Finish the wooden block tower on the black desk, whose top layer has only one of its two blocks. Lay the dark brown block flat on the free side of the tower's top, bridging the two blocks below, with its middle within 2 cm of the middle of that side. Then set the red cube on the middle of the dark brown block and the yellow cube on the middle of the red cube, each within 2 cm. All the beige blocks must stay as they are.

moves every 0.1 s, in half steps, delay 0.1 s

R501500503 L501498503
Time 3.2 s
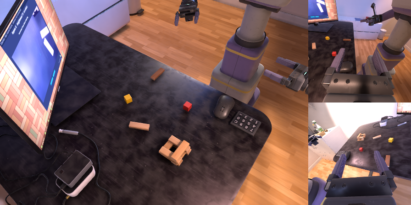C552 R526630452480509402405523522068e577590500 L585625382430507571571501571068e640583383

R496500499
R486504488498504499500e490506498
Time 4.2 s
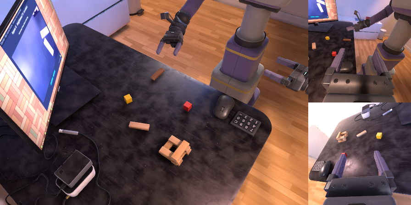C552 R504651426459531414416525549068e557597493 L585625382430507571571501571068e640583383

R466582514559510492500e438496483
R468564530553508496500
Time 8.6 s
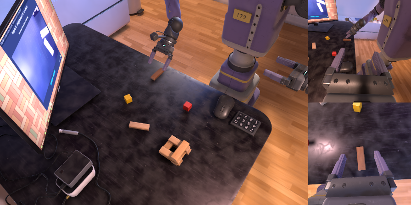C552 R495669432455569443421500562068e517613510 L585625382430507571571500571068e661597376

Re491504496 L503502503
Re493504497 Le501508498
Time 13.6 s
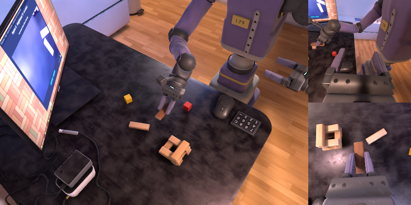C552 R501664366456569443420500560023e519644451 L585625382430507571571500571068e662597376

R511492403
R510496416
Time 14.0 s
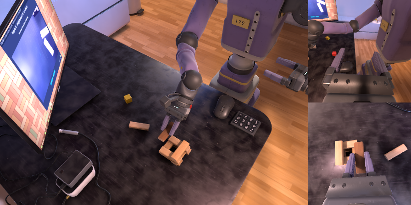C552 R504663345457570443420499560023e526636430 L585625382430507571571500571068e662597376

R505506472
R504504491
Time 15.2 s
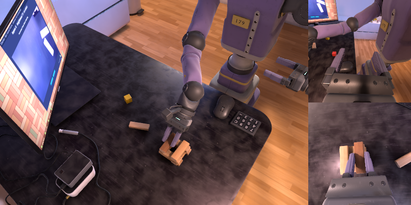C552 R504668339457569442420500560023e531630422 L585625382430507571571500571068e662597376

R500508504
R500506504
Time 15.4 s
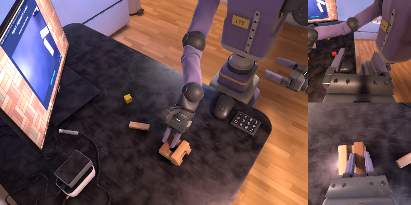C552 R504670339457569442420500560023e531631422 L585625382430507571571500571068e662597376

R500504504498500499515
R500500504498500499511
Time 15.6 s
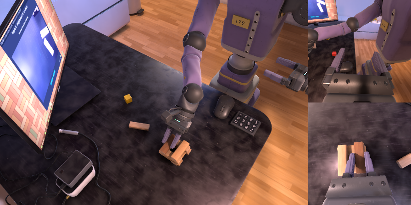C552 R504670339457569442420500560023e531631422 L585625382430507571571500571068e662597376

R500498504500500500500
hold
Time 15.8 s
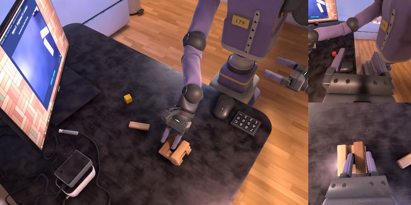C552 R504671339457569442420500560037e531631422 L585625382430507571571500571068e662597376

R501498507
R501498507
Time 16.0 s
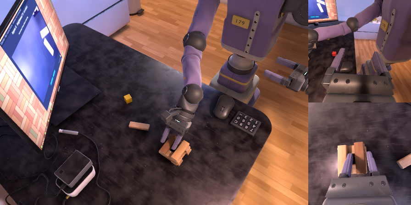C552 R504671338457569442420500560034e532630422 L585625382430507571571500571068e662597376

hold
hold
hold
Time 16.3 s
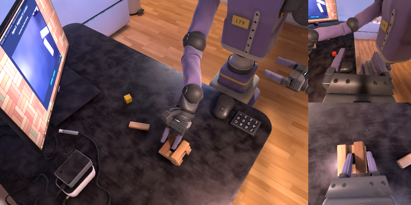C552 R504671339457569442420500560034e531631422 L585625382430507571571500571068e662597376

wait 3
R501496507
hold
R500496506
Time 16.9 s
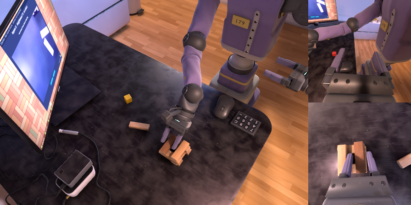C552 R504671339457569442420500560034e531631422 L585625382430507571571500571068e662597376

hold
hold
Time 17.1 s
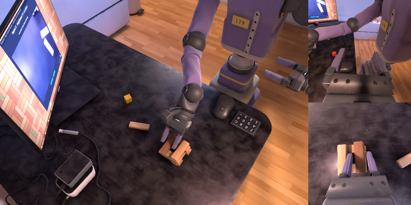C552 R504670339457569442420500560034e531631422 L585625382430507571571500571068e662597376

R506478513
R514460525500500500520
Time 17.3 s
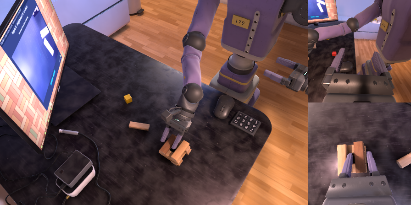C552 R504670339457569442420500560034e531631423 L585625382430507571571500571068e662597376

R525460549
R537466573
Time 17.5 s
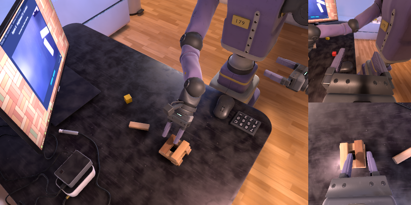C552 R506665342457569442420500560034e529633425 L585625382430507571571500571068e662597376

R541480586
R541494590503502499500
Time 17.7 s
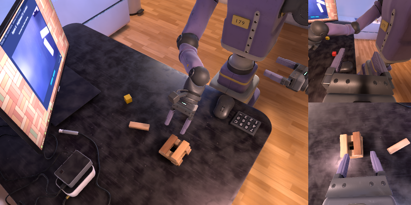C552 R511662351457569442420500560054e527639432 L585625382430507571571500570068e662597376

R541504592e505538562
R542510593503502499500
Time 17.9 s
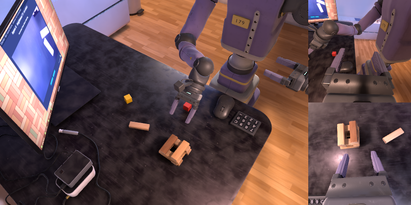C552 R515661361457569442420500560054e525643440 L585625382430507571571500570068e662597376

R539512589
R535516583503502499500
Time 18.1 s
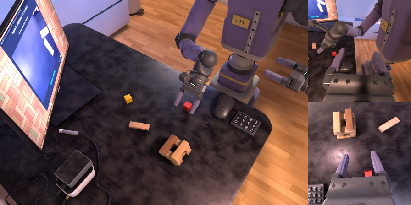C552 R520662371456570443420500561054e526647448 L585625382430507571571500570068e661597376

R532518571
R526518558503502499500
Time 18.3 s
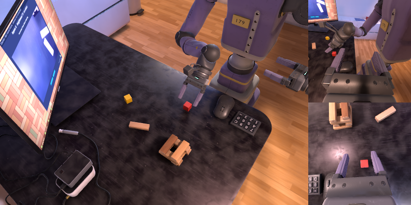C552 R524664380456570443421500561054e527650455 L585625382430507571571500570068e661598376

R518518542
R509518525
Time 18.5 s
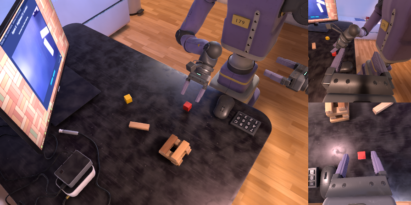C552 R526666386456570444421500561054e527651461 L585625382430507571571500570068e661598376

R504510512
R502502505
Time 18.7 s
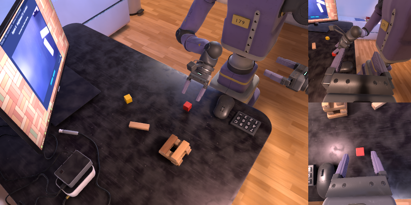C552 R527668388456570444421500562054e528652463 L585625382430507571571500571068e661598376

hold
hold
hold
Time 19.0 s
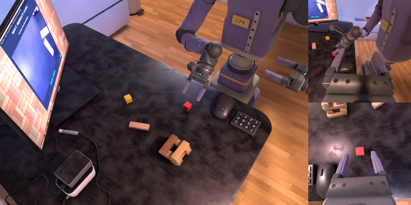C552 R527668388456571444421500562054e528652464 L585625382430507571571500571068e661598376

hold
R499500502
R498502499
hold
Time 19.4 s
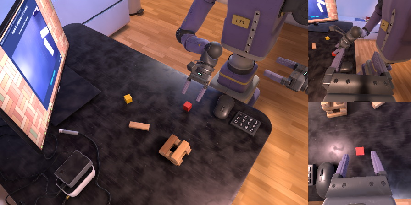C552 R527668387456571444421500562054e528652464 L585625382430507571571500571068e661598376

hold
hold
R495516496
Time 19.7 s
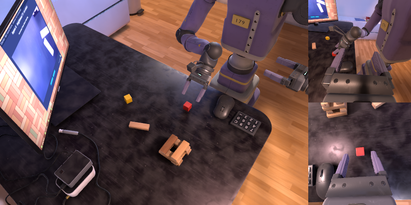C552 R527668387456571444421500562054e528652464 L585625382430507571571500571068e661598376

R487534488
R487538488
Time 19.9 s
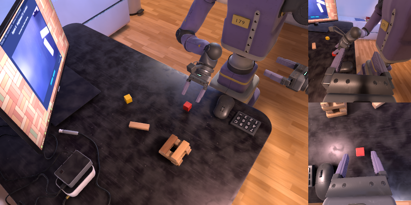C552 R526670387456571444421500562054e528652464 L585625382430507571571500571068e661598376

R490534492
R494524493
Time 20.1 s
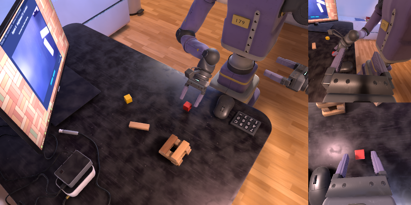C552 R525675385456571445421500562054e528652463 L585625382430507571571500571068e661598376

R495516496
hold
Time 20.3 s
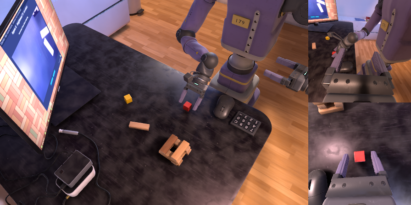C552 R524678384456571445421500562054e528652463 L585625382430507571571500571068e661598376

R499500502
R499500502500500500460
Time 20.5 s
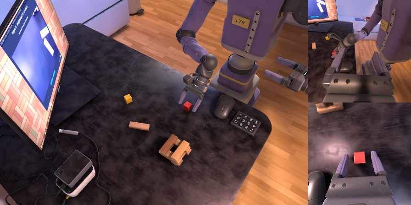C552 R524679383456571444421500562054e528652463 L585625382430507571571500571068e661598376

R499500502500500500460
R499498502500500500460
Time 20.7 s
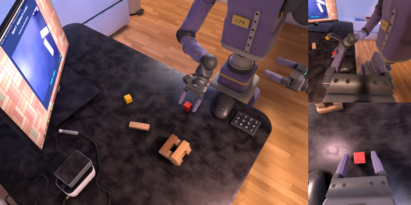C552 R524679383456571444421500562054e528652463 L585625382430507571571500571068e661598376

R501498503500500500460
R501498503498500499465
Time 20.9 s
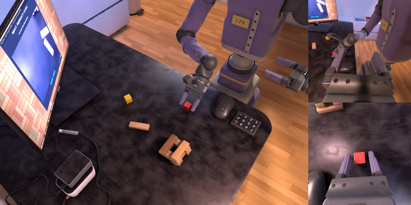C552 R524679383456571445421500562036e528652463 L585625382430507571571500571068e661598376

hold
hold
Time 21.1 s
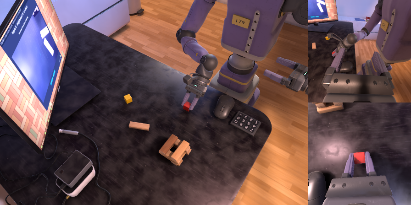C552 R524679383456571444421500562025e528652463 L585625382430507571571500571068e661598376

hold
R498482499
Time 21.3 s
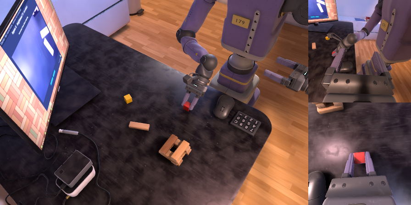C552 R524679383456571444421500562025e528652463 L585625382430507571571500571068e661598376

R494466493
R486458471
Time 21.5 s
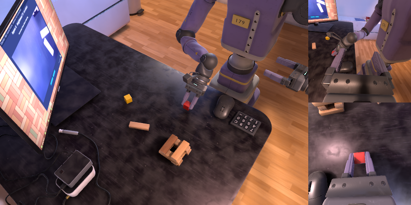C552 R523676383457571444421500562025e528652463 L585625382430507571571500571068e661598376

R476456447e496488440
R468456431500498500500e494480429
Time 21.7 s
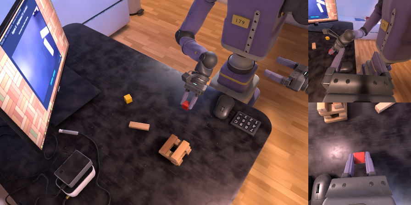C552 R521672378456571444421500562025e527651459 L585625382430507571571500571068e661598376

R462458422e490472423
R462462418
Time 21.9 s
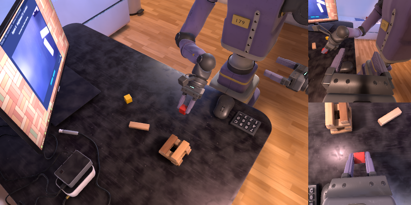C552 R518667370457571444421500561025e526649451 L585625382430507571571500571068e661598376

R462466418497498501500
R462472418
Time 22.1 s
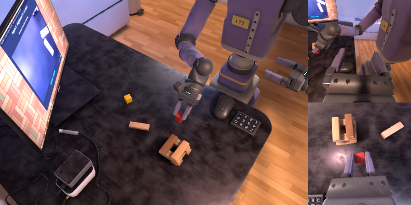C552 R513664360457571444421500561026e526645442 L585625382430507571571500571068e661598376

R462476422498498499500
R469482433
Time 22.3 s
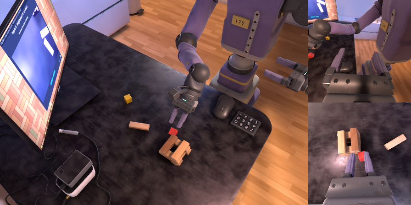C552 R509661350457571444420500560014e526640434 L585625382430507571571500571068e662597376

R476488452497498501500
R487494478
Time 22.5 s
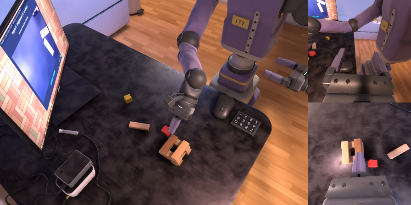C552 R506660343458571444420500560000e526634427 L585625382430507571571500571068e662597376

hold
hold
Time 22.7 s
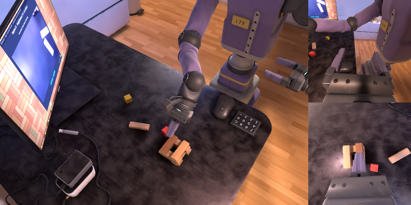C552 R505660341458571443420500559000e527631425 L585625382430507571571500571068e662597376

R502500522499506502535
R504502543497512501500
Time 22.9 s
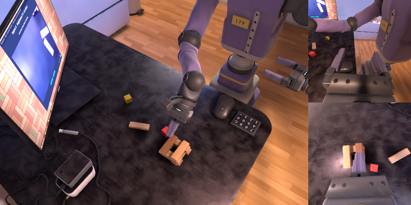C552 R505660342457570443420500560000e527631425 L585625382430507571571500571068e662597376

R504510560497518503500
R503518566496524505500
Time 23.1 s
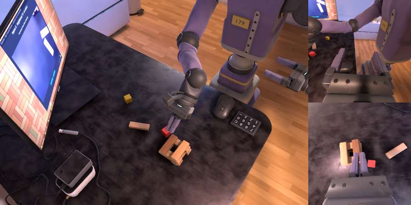C552 R506660347454569445423500564011e526634428 L585625382430507571571500571068e662597376

R503524557497524503500
R502528544497520503500
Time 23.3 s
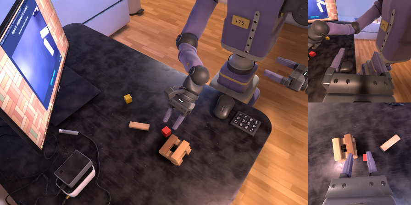C552 R506662354448568448430500571035e526639433 L585625382430507571571500570068e662597376

R500528528499514504500
R498522514499508502500
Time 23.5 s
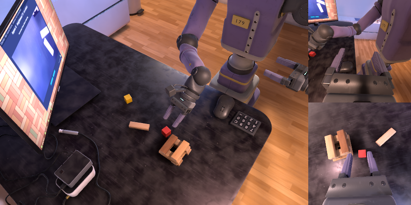C552 R506666358444567451435500576035e527642436 L585625382430507571571500571068e662597376

R500512506500504500500
hold
